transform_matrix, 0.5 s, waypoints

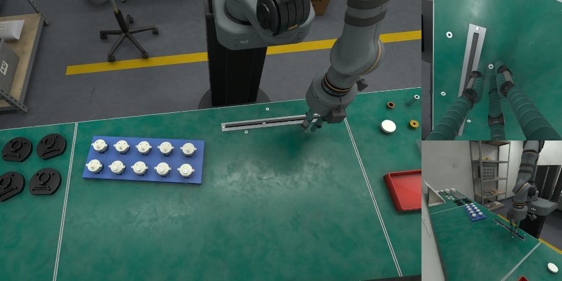R 423 133 836, 0 -1 -100, 54 84 -1, 19. Base. Camera 754 -163 1528, -42 0 -91, 10 99 -4
matrix: -0.844 0.537 -0.004 0.423 0.537 0.844 -0.009 0.133 -0.001 -0.010 -1.000 0.836; gripper: 0.019
base: 0.000 0.000 0.000

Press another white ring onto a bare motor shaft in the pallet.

matrix: -0.848 0.530 -0.003 0.424 0.530 0.848 -0.001 0.132 0.002 -0.002 -1.000 0.818
